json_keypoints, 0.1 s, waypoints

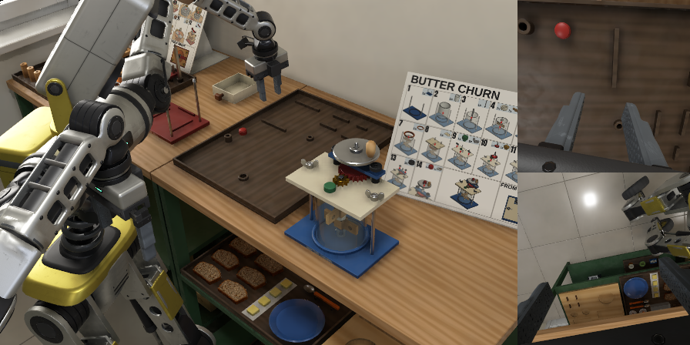R 249 -199 332, 0 0 -100, -91 41 0, 110. L 186 627 146, 0 11 -99, 59 80 9, 40. Base. Camera 756 -806 970, -33 75 -58, 93 35 -7
{"right": {"points": [249.8, -198.3, 451.5, 308.8, -225.0, 331.4, 190.1, -172.0, 331.6]}, "left": {"points": [186.5, 613.5, 265.6, 203.8, 651.0, 149.0, 168.3, 603.0, 143.7]}, "base": [0.0, 0.0, 0.000]}

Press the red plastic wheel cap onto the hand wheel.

{"right": {"points": [249.5, -198.0, 451.2, 308.6, -224.8, 331.2, 189.9, -171.8, 331.3]}, "left": {"points": [154.5, 607.8, 241.7, 171.7, 649.1, 126.2, 135.9, 600.2, 119.5]}}
